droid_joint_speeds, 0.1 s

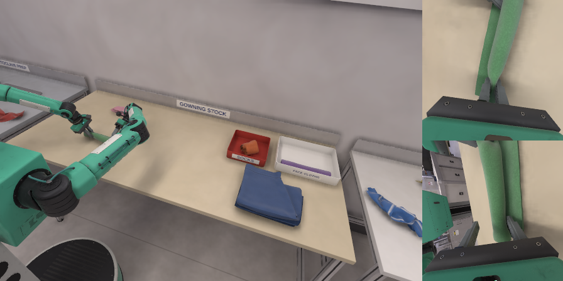R joints 91 11 -111 50 -33 105 -45, 615 -52 47, -74 26 -62, 64 -1 -77, 64. L joints 110 35 -123 105 -89 46 -25, 626 123 28, 27 -25 -93, -96 3 -28, 12. Torso joints 529. Base. Camera -243 -822 901, 76 17 -62, 27 -96 7

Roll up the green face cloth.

[0.08, -0.01, -0.01, 0.01, -0.19, -0.18, -0.08, 0.40, -0.02, -0.01, 0.02, -0.05, 0.10, 0.05, -0.08, 0.94, 0.000, 0.000, 0.000, 0.00]
